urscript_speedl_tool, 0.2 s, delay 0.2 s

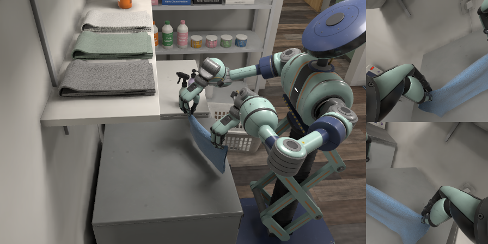R 49 851 1137, 0 100 0, -87 0 -49, 0, tips 15 36 125, 21 50 125, 3 48 125, -12 47 122. L 161 858 950, 0 100 0, 87 0 49, 1, tips 14 -37 125, 21 -54 126, 4 -53 127, -13 -47 122. Camera 1036, 1 62 78, 100 -2 0

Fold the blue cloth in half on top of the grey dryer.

speedl(in_tool([-0.001, 0.011, 0.008, 0.00, 0.00, 0.00]), a=5) # right
rq_move(255) # right
set_thumb([0.000, 0.000, 0.000]) # right
set_index([0.000, 0.000, 0.000]) # right
set_middle([0.000, 0.000, 0.000]) # right
set_ring([0.000, 0.000, 0.000]) # right
speedl(in_tool([0.000, -0.009, 0.007, 0.00, 0.00, 0.00]), a=5) # left
rq_move(255) # left
set_thumb([0.000, 0.000, 0.000]) # left
set_index([0.000, 0.000, 0.000]) # left
set_middle([0.000, 0.000, 0.000]) # left
set_ring([0.000, 0.000, 0.000]) # left
